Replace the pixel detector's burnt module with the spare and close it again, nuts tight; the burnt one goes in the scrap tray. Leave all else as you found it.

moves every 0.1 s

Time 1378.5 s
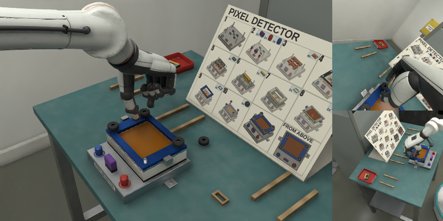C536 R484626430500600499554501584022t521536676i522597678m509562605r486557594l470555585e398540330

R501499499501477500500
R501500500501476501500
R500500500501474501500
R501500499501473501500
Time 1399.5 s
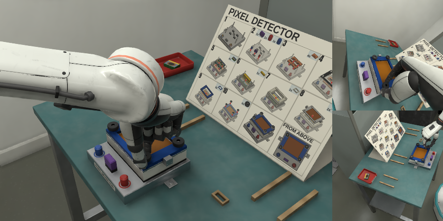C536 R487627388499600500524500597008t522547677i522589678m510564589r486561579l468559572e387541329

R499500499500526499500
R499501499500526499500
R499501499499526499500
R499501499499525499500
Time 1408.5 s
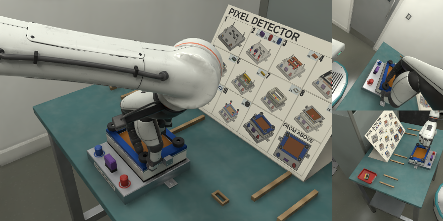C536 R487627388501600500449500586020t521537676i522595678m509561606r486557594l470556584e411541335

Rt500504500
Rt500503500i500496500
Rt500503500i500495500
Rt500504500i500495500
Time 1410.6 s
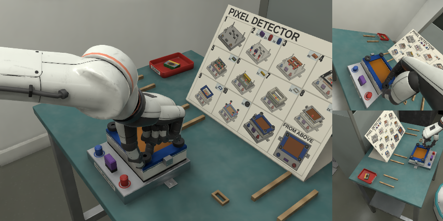C536 R487627389499600500550501587009t521546676i522588678m509563590r486560580l469560573e381542326

R499500499500526499500
R499500499500524499500
R499501499500523499500
R499501499499522499500
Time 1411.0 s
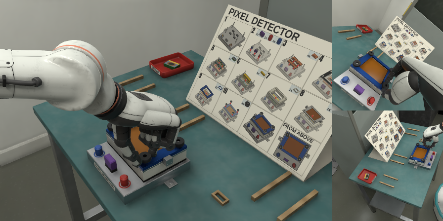C536 R487627389499600500578500563009t521546676i522588678m509563590r486560580l469560573e373545320

R499500499499521499500
R499501500500521499500
R499501500500521500500
R500500499499521500500
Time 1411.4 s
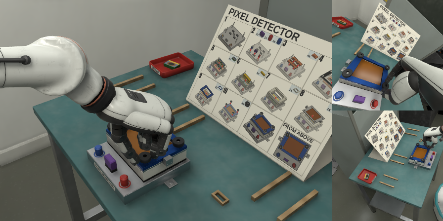C536 R487627389500600501592500539009t521546676i522588678m509563590r486560580l469560573e373546314

R500501499499523500500
R500500499499526500500
R500500500499528500500
R500500500499530500500
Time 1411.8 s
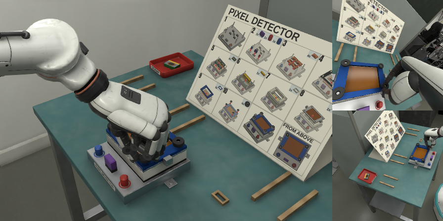C536 R487627389500600501600500495009t522546676i522588678m509563590r486560580l469560573e379544313

R500500500499531500500
R500501500499531501500
R500500500499532501500
R500500500499531501500
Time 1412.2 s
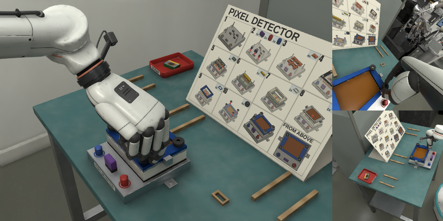C536 R487627389501600501586500449009t522545676i522588678m509563590r486560580l469560573e390541320

R500501500499531501500
R500500500499531502500
R500500500499532502500
R500500500499532501500
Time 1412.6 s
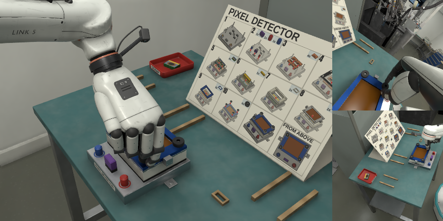C536 R487627388501600501553500415009t521545676i522587678m509563590r486560580l469560573e401540333

R500500500500528501500t502509497m500501499r500501499
R500501499500522501500
R500501499500514502500
hold
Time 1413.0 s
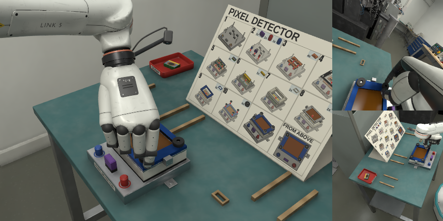C536 R487627388501600501527500404010t521545676i522587678m509564589r486561579l469560572e408541341

hold
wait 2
R499500499500500500500
Rt503509498
hold
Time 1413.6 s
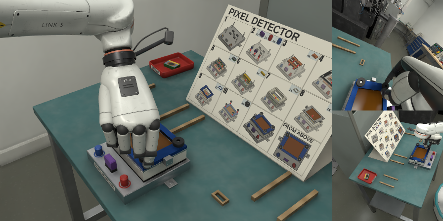C536 R487627388500600500527500404010t522545676i522587678m509564589r486561579l469560572e408541342

hold
Rt501505499i501496499
Rt499500500i500499500
Rt500499500i500501500
Rt500499500i500502500
R500500500t500498500i499502500
Rt500497500i499503500
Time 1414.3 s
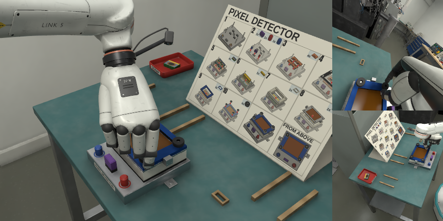C536 R487627388500600500527500404013t522542676i522589678m509564589r486561579l469560572e408541342

Rt500493500i499507500m500498506r500498505l501497503
Rt500495500m500499505l500498504
Rm500498510r500496506l501497508
Rm500500506r500498507l500499505
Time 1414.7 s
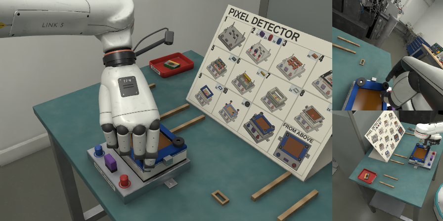C536 R487627388500600500527500404022t522536676i521596678m509562595r486558585l469557578e408541342

R500498499500496500500m500501506r500499506
R500496499500489500500m500501505r500501505l501500502
R499495499500480500500m500500503r500500503l501500502
R499496499500465500500m499500503r500500503l501500502
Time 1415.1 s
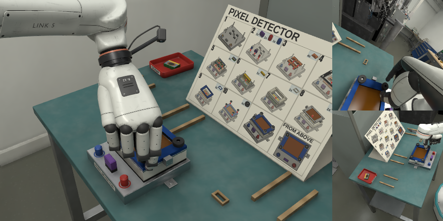C536 R487626388500600500543500410022t521536676i521597679m509562603r486557592l470556582e405540338

R499498498500454500500l500500502
R499499498501449499500m500500502
R500499500501450499500l500499502
R500499500501456499500m500500501
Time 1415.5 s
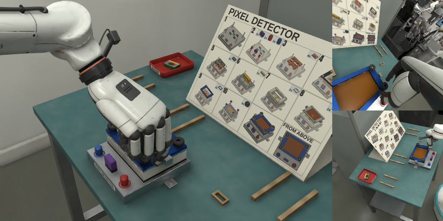C536 R487626388499600499588501453022t521536676i521597679m509562604r486557594l469556584e390541320

R500499499501458499500
R499499499502465499500
R500498499502472499500m500500501
R500498499501476499500
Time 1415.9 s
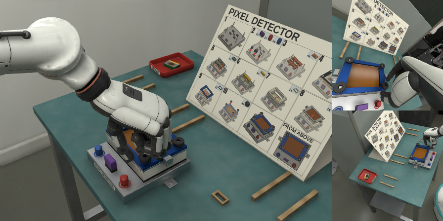C536 R487626389499600499599501510022t522536676i521597679m509562605r486557594l469555585e378545313

R500498499501477499500
R500499499502478499500
R501499499502478500500
R501500499501479500500
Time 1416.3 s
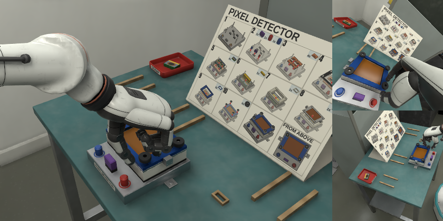C536 R486626389500600499588501548022t521536676i521597679m509562605r486557594l469555585e373546316

R501500500501479500500
R500500500501479500500
R501499499501479500500
R501499499501477501500
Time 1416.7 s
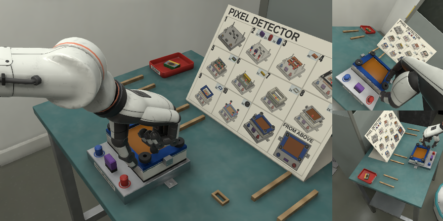C536 R486626389501600499571500571022t521536676i521597679m509562605r486557594l469555585e374544321

R501500500501476501500
R501500500501476501500
R500500500500474501500
R500500500500469501500
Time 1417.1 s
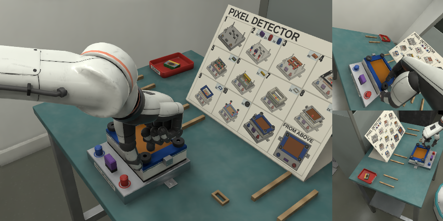C536 R487626388501600499540500591022t521536676i521597679m509562605r486557594l469555585e382542327

R501500500500465501500
R502500500500463502500
R501500499500459502500
R501501499499461502500
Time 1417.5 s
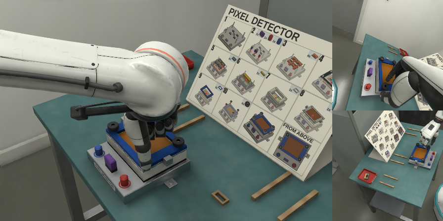C536 R487626388503600500479501598022t521536676i521597679m509562605r486557594l469555585e400540332

R500503500499470502500
R499504500499481503500
R499503500499492502500
R500501500
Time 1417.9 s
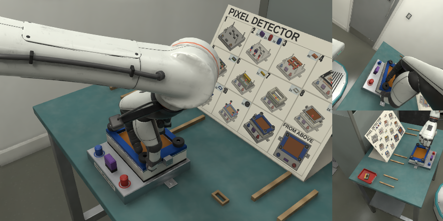C536 R487627388502600500449501586022t522536676i521597679m509562605r486557594l469555585e410540335

R500499499500500501500
Rt500504500i500493499
hold
R499500500i501494500
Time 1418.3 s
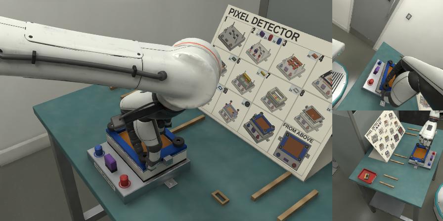C536 R487627388501600500449501586018t522538676i521593678m509562605r486557594l469555585e411540335

Rt500503500i501496500
Rt499503500i500495500
Rt499504500i499500500
Rt500504500
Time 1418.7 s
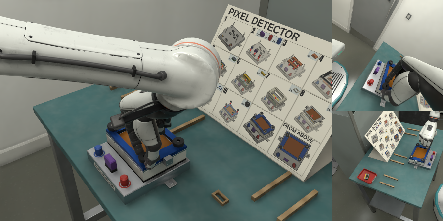C536 R486627388501600500449501586012t521542676i522590679m509562606r486557594l469555585e411540335

Rt500499500i500498499
Rt501502499i501493498m500500499r500500499l501501499
Rt500504499i501492498m500499495r500500496l501501496
R500499499500503500500
R500499499500509500500t500505499i501492499m500500495r500500496l501500496
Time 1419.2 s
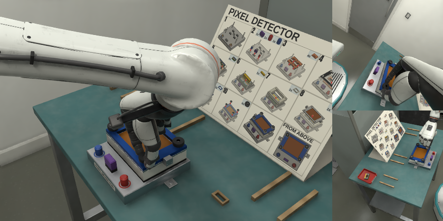C536 R486627388501600500451501587010t521543676i522588678m509562602r486557591l470556582e411540335

R500499500500516500500t501506499i501491498m500500495r500500496l501501496
R500499499500524500500t501507498r500500496
R501499499500530499500t501508498i501490497m500500496r500501496l500501497
R500500499501532499500t502508498m500500496r500501496l500501497
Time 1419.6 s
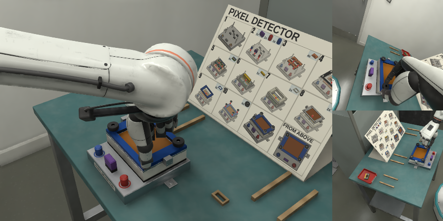C536 R486627389499600499488501599009t521544676i522588678m509562596r486557585l470557577e401540332

R500500499501532498500m500500496r500501496l500501497
R500499499500532498500m500500496r499501496l500501497
R500499499500532498500
R500500498501531498500t501508498m500501497r499502498l500501498
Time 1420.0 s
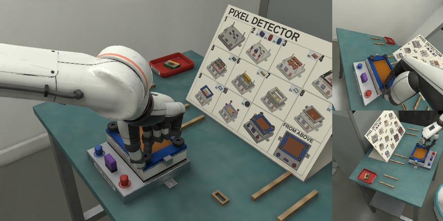C536 R487627389499600499536501593010t521544676i522588678m510562591r486558581l469559573e386541328

R500499498501530498500
R500499499500527499500
R499500499499525499500m500501499r500502499
R499500499499524499500
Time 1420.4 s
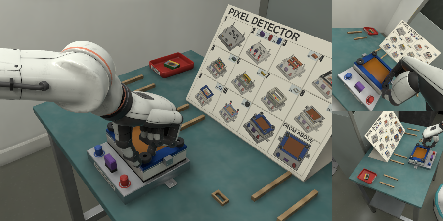C536 R487627389499600500570501572010t521545676i522588678m510564589r486561580l469559572e375544322

R499500499500522499500
R500500499500521499500
R500500498499521499500
R500500498499521499500
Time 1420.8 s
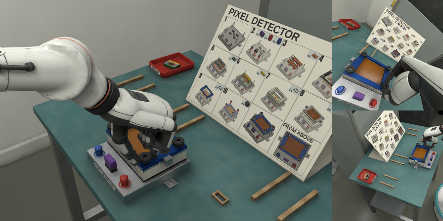C536 R487627389499600500589500545010t522545676i522588678m510564589r486561579l469559572e373546316

R500500499499521499500
R499500499499523500500
R499500499500525500500
R499500499499526500500
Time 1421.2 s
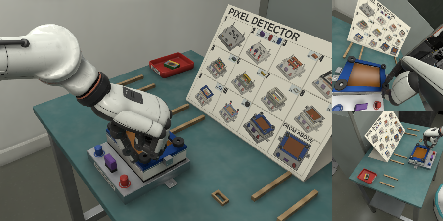C536 R487627389500600501599500511010t522545676i522588678m510564589r486561579l469559572e377545313

R499500499499529500500
R500500499499531500500
R500500500499532500500
R499501500499532501500
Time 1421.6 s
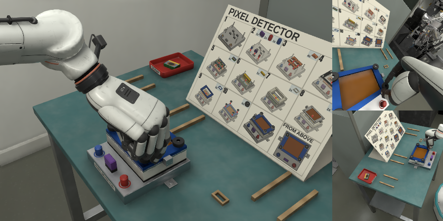C536 R487627389501600501595499470010t521545676i522588678m510564589r486561579l469559572e387542316

R499501500499531501500
R499501500499531501500
R499501500499532502500
R499500500499532502500
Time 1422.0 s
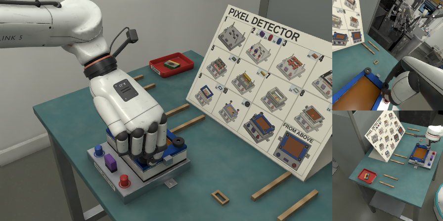C536 R487627389501600501566500425009t521545676i522588678m510564589r486561579l469559572e397540328

R499500499500532501500
R499500499500530501500
R500500499499524502500
R500500500499517501500
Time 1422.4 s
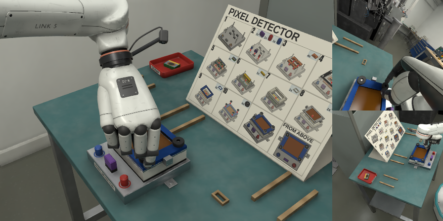C536 R487627388501600501534500406010t522544676i522587678m510564589r486561579l469559572e406540340

R500500500500508501500
hold
Rt501505499i501491498
R499500499500500500500t501502500i501494499m499500501l500500501
Rt501501500i501495499m499499503r500499502l501499502
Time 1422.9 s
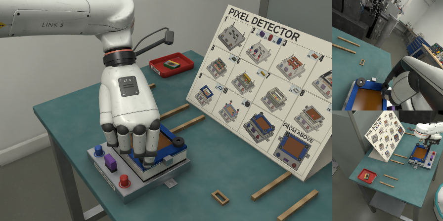C536 R487627388500600500527500404010t521544676i522587678m509564589r486561579l469559572e408541342

R499500500t501503499m500499504r500499503
Rt501505499i501494498m500500502r500499502
Rt501506499i501493498m500501500r500501499
Rt500504499i500494498r500501499
Rt500501500i500498500m500499500r500500499
Rt500499500i500501500r500499501
Rt500498500i500501500
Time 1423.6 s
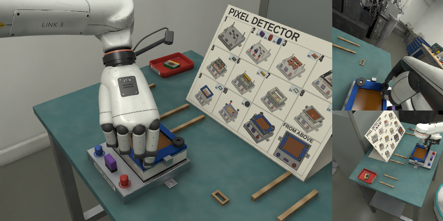C536 R487627388500600500527500404011t521543676i522588678m509563592r486560582l469558574e408541342

Rt500497500i500502500
Rt500497500i500502500
Rt500494500i499508500m500500503r500499502l500499502
Rt500496500i499507500r500498506l500498505
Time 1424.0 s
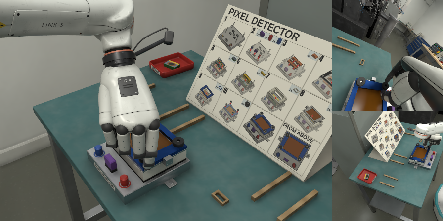C536 R487627388500600500527500404015t521540676i522591678m509562592r486559582l469558574e408541342

Ri499504500m500499509r500499506l500499505
Rr500499506l500500504
R500499499500498500500m500501506r500498504l500500504
R500496499500492500500m500500503r500500503
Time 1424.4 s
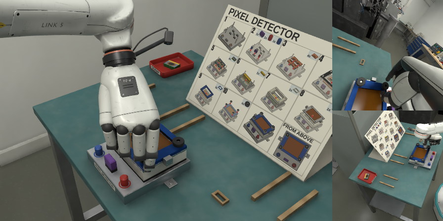C536 R487627388500600500528500404021t521537676i521597678m509561601r486557591l469557581e408541341

R500494499500485500500m499500503r500500503l501500502
R500496499500471500500m499500503l501500502
R500499499500457500500l501499501
R499499498500450499500l500499501
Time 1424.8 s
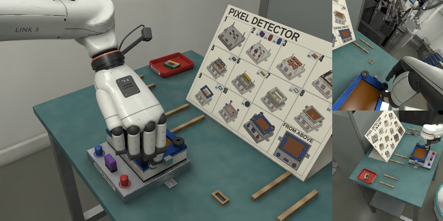C536 R487626389499600500565500424021t521537676i521597678m509561604r486557594l470556584e400540331

R499498498501449499500l500499501
R499498499501453499500
R499499499501457499500
R499499499502463499500
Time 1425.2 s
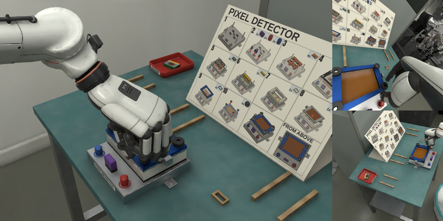C536 R487626388499600499598501479021t521537676i521597678m509561605r486557594l470555585e384543315

R500499499502469499500
R501499500501475499500
R501499500501477499500
R501499499502477499500
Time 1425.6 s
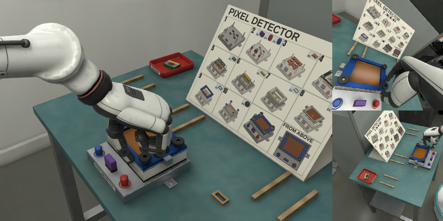C536 R487626389499600498597501525021t521537676i521597678m509561605r486557594l470555585e375545313

R501499498502478500500
R501499499501480500500
R500499500501479500500
R500500499501479500500
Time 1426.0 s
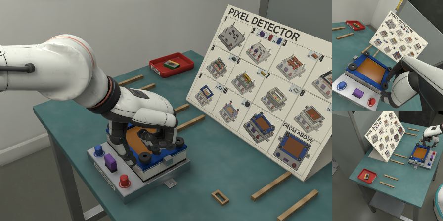C536 R487626389500600499581501559021t521537676i521597678m509561605r486557594l470555585e373545318

R501499499501479500500
R501499500501478501500
R501499500501477501500
R500500500501476501500
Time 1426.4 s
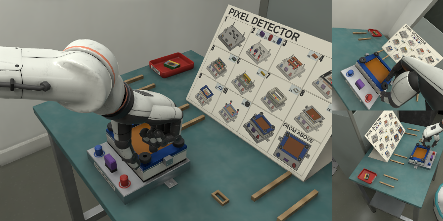C536 R487626388501600499556500583021t521537676i521597678m509561605r486557594l470555585e376543324

R500500500501475501500
R501500500500471501500
R501500500500467501500
R501501499500463502500
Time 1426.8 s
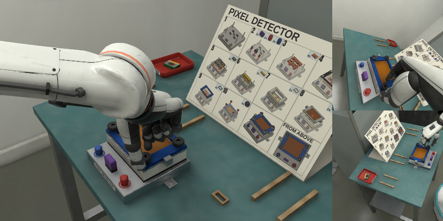C536 R487626388502600499515500599021t521537676i521597678m509561605r486557594l470555585e388541329

R500501499500460502500
R500501500499457502500
R501502501499465502500
R501504501499478502500
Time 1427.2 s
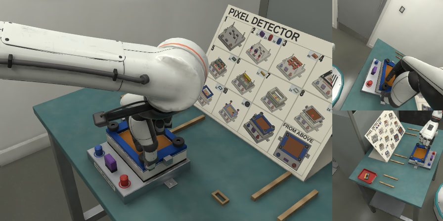C536 R487626388503600500458501591021t521537676i521597678m509561605r486557594l470555585e407540334

R500503500500489502500
R500501499500497502500
hold
Rt501502500i500496499
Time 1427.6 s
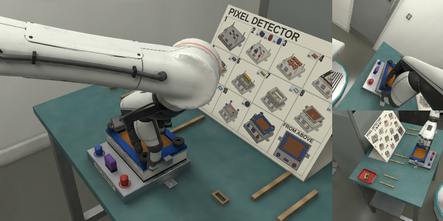C536 R487627388501600500449501586021t521537676i521597678m509561605r486557594l470555585e411540335

R499500500t501504500i500493499
Rt500504500i500494500
Rt500503500i500496500
Rt500503500i500496500
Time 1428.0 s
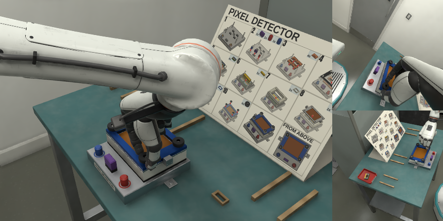C536 R487627388501600500449500586014t521541676i522591678m509561605r486557594l470555585e411540335

Rt500503500i500495500
Rt500503500i499500500
Rt499500500
Rt500502499i501495498r500500499l500500499
Rt500506499i501490498m500500496r500501497l501501497
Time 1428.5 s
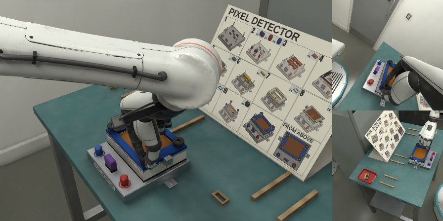C536 R487627388501600500449500586012t521543676i522590678m509562605r486557594l470555585e411540335

R500500499500501500500t501509498i502488497r500500496l501501496
R500499499500507500500m500500495r500500496l501501496
R500500499500514500500m500500495r499500496l501501496
R500500499500522500500r499500496l501501497
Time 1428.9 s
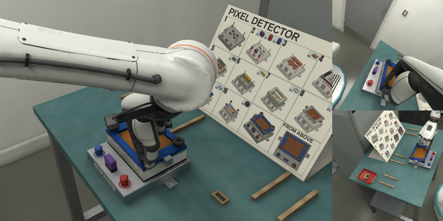C536 R487627388500600500459500591010t521544676i523588678m509562599r486557588l470557579e408540334

R500499499500529499500m500500496r500501496l500501497
R499499498500532499500m500500496r500501496l500500497
R499499498501532499500m500500496r500501496l500501497
R500499498501532498500m500500496r500501496l500501497
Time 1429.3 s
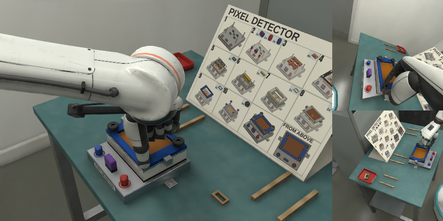C536 R486627389499600499503501600009t520545676i523588678m509562594r486558583l470558575e394540331

R500499498500532498500t503507498m500500496l500501497
R499499498500531498500m500501497r499502498l500501498
R500499498500531499500
R500499498500528499500
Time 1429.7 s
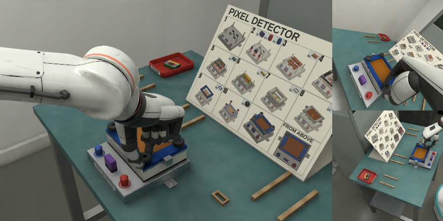C536 R487627389499600499549501587009t522545676i523589678m509563590r486560580l469559572e380542326

R500499498500525498500m500501499r500502499
R499500498500523498500
R499500499500523499500
R500500499499522499500
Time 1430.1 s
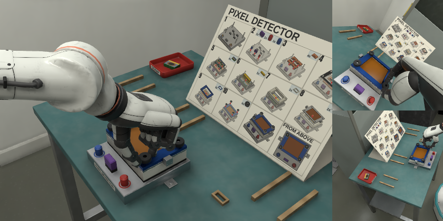C536 R487627389499600500574500567010t522546676i523589678m509564589r486561579l469559572e373545320

R500500499499521499500
R499500499499521499500
R499500499499521500500
R499500499499522500500
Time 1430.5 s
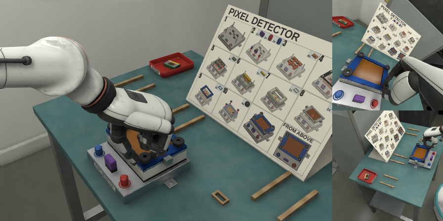C536 R487627389500600500593500536010t522545676i523589678m509564589r486561579l469559572e374546314

R499500499499524500500
R499500499499526500500
R500501499499528500500
R500501499499530500500
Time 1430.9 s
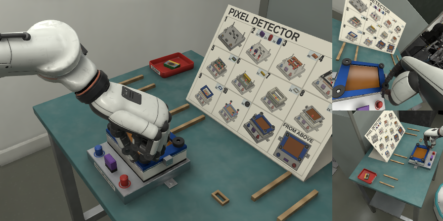C536 R487627389500600501600500499009t523545676i523588678m509564589r486561579l469559572e380544313

R500500500499532500500
R499500500499532500500
R499501500499532501500
R499501500499532501500
